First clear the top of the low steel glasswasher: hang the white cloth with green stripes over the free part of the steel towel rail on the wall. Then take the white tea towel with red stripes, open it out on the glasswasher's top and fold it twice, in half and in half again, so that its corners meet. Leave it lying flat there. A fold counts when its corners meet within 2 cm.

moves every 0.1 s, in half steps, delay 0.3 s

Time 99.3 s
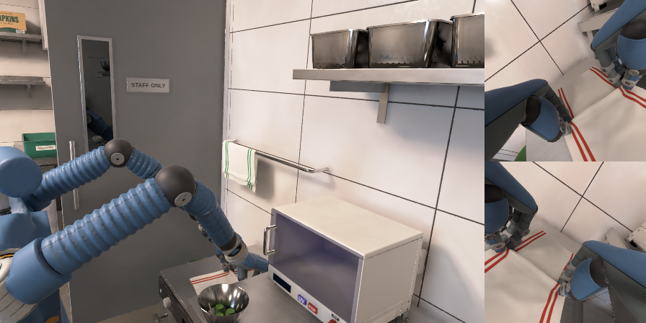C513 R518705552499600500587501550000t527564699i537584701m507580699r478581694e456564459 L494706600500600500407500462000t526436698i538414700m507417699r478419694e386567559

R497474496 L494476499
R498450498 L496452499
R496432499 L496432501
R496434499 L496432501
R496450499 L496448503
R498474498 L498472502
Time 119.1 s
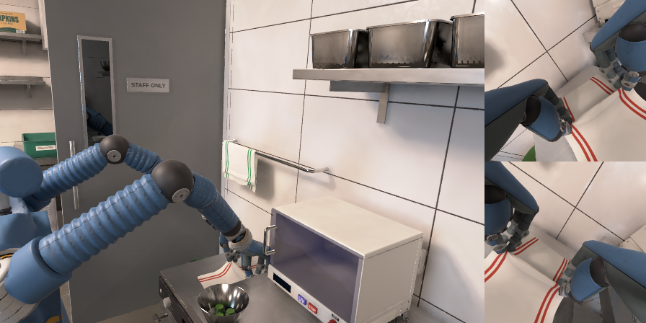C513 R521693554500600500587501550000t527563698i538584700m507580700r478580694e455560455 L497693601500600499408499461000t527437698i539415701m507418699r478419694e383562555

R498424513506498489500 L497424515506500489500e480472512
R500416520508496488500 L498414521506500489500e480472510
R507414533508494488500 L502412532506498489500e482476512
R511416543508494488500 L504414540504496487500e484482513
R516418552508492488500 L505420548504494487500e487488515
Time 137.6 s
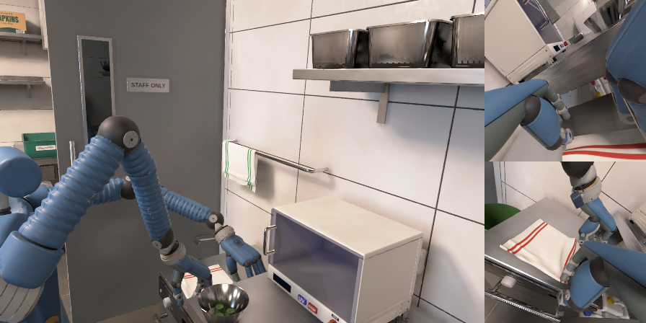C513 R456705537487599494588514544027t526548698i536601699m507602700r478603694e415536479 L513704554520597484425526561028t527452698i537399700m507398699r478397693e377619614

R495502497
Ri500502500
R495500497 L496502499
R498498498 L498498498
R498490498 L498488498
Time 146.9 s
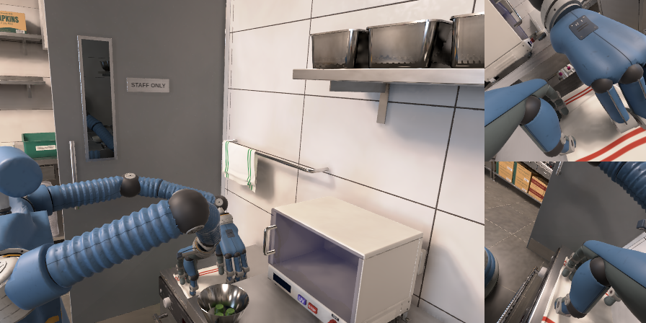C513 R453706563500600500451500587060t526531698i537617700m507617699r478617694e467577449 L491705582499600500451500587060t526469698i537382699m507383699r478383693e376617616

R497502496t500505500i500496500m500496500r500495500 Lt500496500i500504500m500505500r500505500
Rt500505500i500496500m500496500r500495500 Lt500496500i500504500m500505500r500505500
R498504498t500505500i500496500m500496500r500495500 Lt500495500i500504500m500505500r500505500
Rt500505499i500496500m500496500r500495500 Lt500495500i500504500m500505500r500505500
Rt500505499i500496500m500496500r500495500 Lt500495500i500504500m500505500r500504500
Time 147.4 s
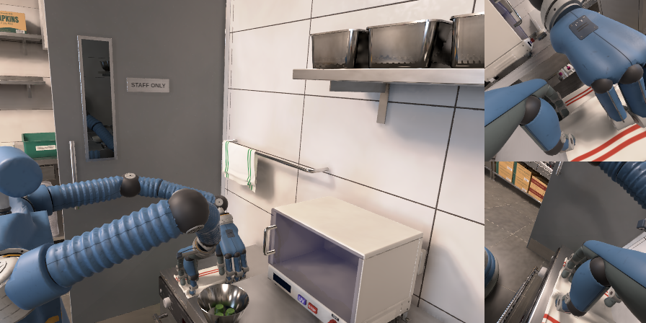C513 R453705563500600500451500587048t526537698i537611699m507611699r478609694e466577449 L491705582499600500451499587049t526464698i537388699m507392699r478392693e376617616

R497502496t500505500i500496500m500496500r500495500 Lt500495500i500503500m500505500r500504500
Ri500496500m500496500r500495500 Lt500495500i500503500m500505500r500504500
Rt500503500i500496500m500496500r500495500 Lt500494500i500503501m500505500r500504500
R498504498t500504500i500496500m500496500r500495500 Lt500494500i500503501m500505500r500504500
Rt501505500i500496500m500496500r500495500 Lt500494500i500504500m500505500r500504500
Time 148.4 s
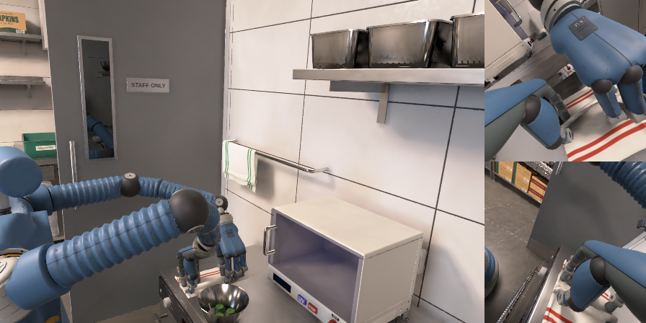C513 R453706563500600500451500587024t526549698i537599699m507598699r478592694e467577449 L491705582499600500451499587019t526449698i537402700m507407700r478405694e376616616

Rt500505500i500496500m500496500r500495500 Lt500494500i500505500m500505500r500505500
R498504498t500505500i500496500m500496500r500495500 Lt500494500i500506500m500505500r500505500
Rt500505500i500496500m500496500r500495500 Lt500496500i500506500m500506500r500505500
Rt500505500i500496500m500496500 Lt500498499i500506500m500506499r500505500
Rt500506500i500496500m500495500 Li500507500m500501499r500504500
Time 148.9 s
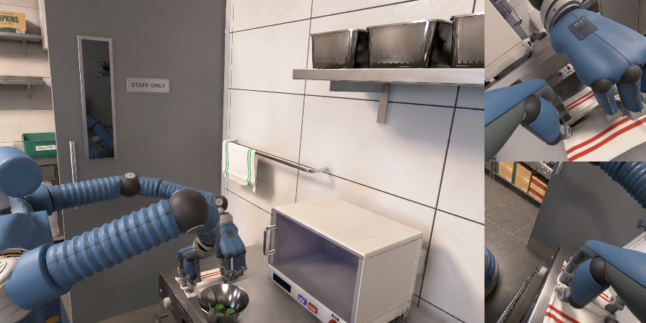C513 R453706563500600500451500587010t526556698i537593699m507592699r478584694e467577449 L491705582499600501451499587006t526443699i537409700m507414700r478414694e376616616

R495504497t501506500i500495500m500495500 Li500507499
Rt501507499i500495500m500495500 Lt501491498i500504498m500503499
R495504497t501502499i500494500m500495500 Lt502479494i500509495m500507497
Ri500498500m500494500 Lt503469489i499514493m501510496
Rt502515496i500493497m500497498 Lt503468488i499518493m501509496
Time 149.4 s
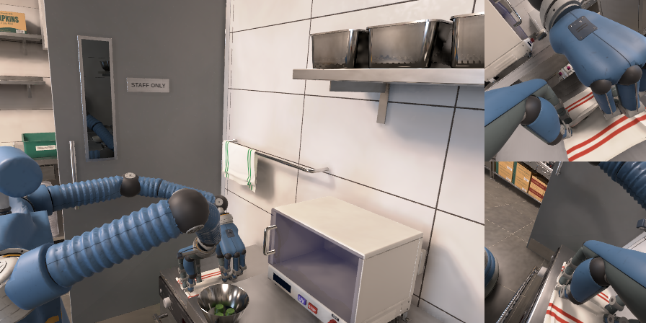C513 R453705563500600500451500587001t525560699i537588700m507586700r478581694e466577449 L491705582499600500451499587000t526442698i537417700m507417700r478419694e376616616

R497502495t504527491i499488494m500495496
Rt505536487i499483493m501493495
R497502496i499482493 Lt503469488i498519492m501508496
hold
L496502501
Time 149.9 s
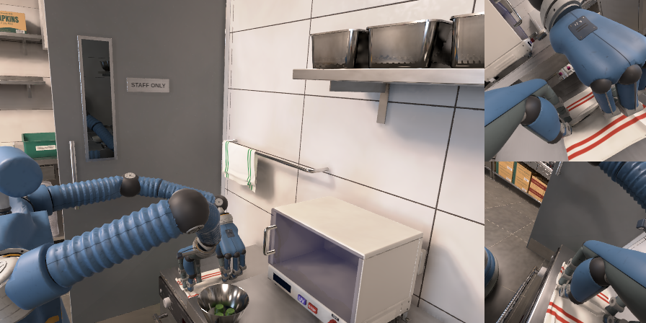C513 R453705563500600500451500587000t525563698i537586700m507584700r478581694e467577448 L491705582499600500451499587000t527439698i538415700m507420699r478419694e376616616

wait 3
R495492497 L496492501
R495480497 L496480501
R495470497 L498468500
R496466499 L498464498
R496474499 L498472498
hold
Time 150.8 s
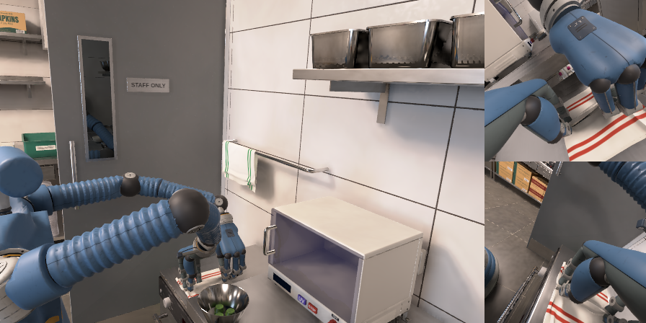C513 R454704563500600500451500587000t525563698i537587700m507584700r478581694e466575447 L491704582499600500451499587000t527438698i537414700m507420699r478419694e375615617

hold
hold
hold
hold
R496502499 L498500498
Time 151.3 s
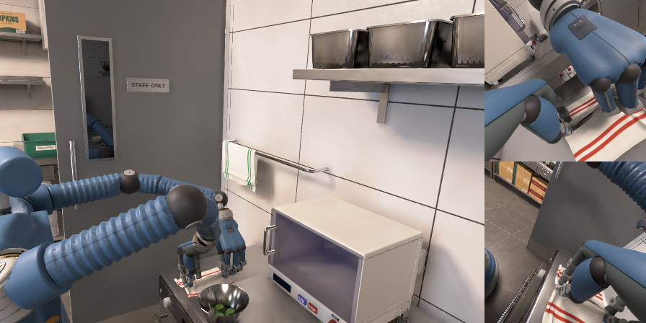C513 R453700563500600500451500587000t525563698i537587700m507584700r478581694e465574447 L491700582499600500451499587000t527438698i538414700m507420699r478419694e375613617

R496508499 L498502500t503470488i498518492
R496514499498500500500 L498506500t501483493i499508496m500498498r499492501
R496514501 L498506500t500507499i500484501m500486500r500485500
L496502501t499525501i500480501m500470501r500466502
Lt499530502i500475500m500473501r500475500
L494494501t500520501i500484499m500483500r500485499
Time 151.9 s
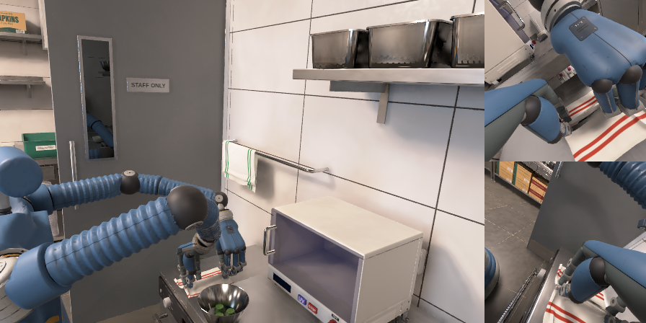C513 R453702563500600499451501587000t525563698i537587700m507584700r478581694e466575448 L491701582499600500451499587000t527437697i537412700m507417698r478414694e376614617

Lt500506500i500492499m500493500
R500498498 L495496503i500498500
Lr500499500
L496496503
L496496501
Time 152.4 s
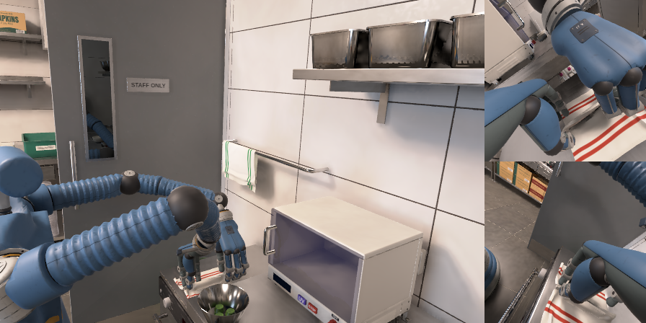C513 R453703563500600499451501587000t525564698i537587700m507584699r478581694e466575448 L491702583500600500451499587052t526465698i537386700m507387699r478386694e375614617

L496494501
L494496501
L495496503
L495496503
hold
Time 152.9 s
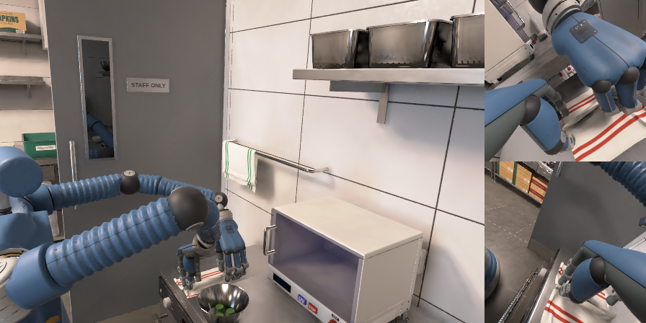C513 R453703563500600499451501587000t525564698i537587700m507584699r478581694e466575448 L491702583499600500451499587052t526464698i537386700m507386699r478385694e375614617

L496494501
L496494501
hold
L496496501
L496498501
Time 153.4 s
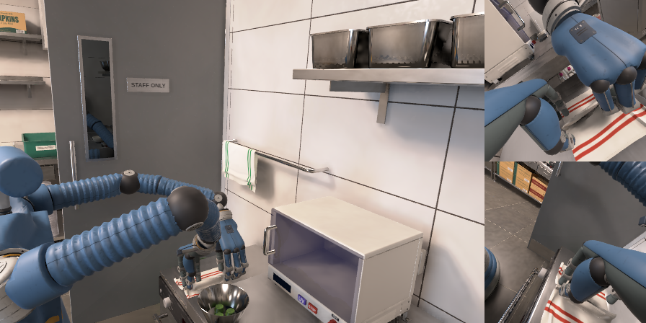C513 R453703563500600499451501587000t525564698i537587700m507584699r478581694e466575448 L490701584499600500451499587052t526464698i537386700m507386699r478385694e375613618

hold
L496496501
hold
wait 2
L496500499
L496508499
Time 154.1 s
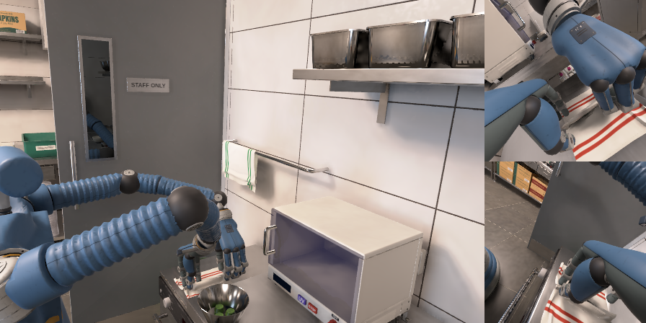C513 R453703563500600499451501587000t525564698i537587700m507584699r478581694e466575448 L490701585499600500451499587052t526464698i537386700m507386699r478385694e374613618

L496516499502500498500
L496522499
L496522499
L496516499
L498510500
hold
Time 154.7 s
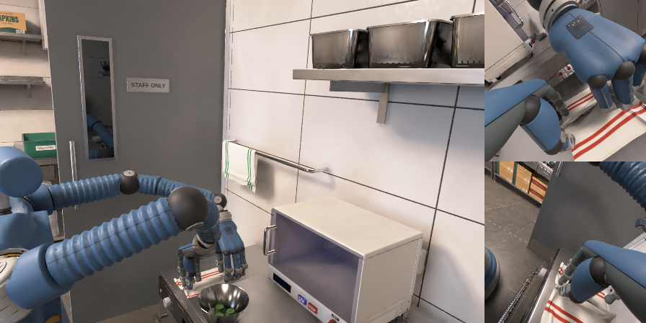C513 R453703563500600499451501587000t525564698i537587700m507584699r478581694e466575448 L490705584500600501451499587052t526464698i537386700m507386699r478385694e374615618

L496506501
L496504501
Lt500504500i500495500m500496500r500496500
L496502501t500514500i500485500m500488500r500488500
Lt500523499i500476499m500482500r500483500
Lt500522499i500477499r500486500
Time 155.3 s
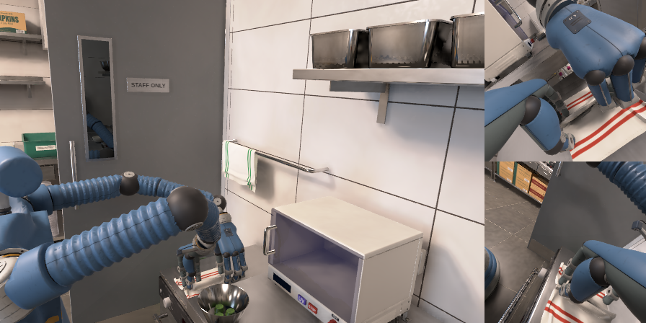C513 R453703563500600499451501587000t525564698i537587700m507584699r478581694e466575448 L490705584501600500451500587052t526464698i537386700m507386699r478385694e374616618

Lt500516499i500484499r500493500
hold
Lt500500501i500493500m500495500r500496500
L496502499t500504500i500487499m500485500r500487500
Lt500509501i500481499m500477500r500482500
